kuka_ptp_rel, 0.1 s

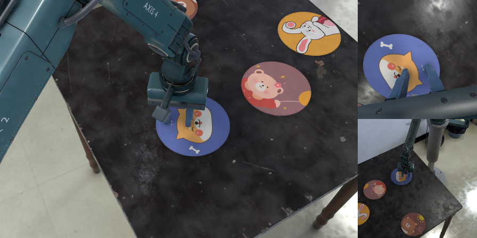R joints 17 56 96 0 28 -27, 471 -147 760, 0 0 -100, -17 99 0, 36. Camera 16 -276 1458, 54 15 -83, 29 -96 1

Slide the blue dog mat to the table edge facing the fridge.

PTP_REL {A1 -0.11, A2 -0.02, A3 0.06, A4 0.00, A5 -0.04, A6 0.11}
GRIP(36.3)
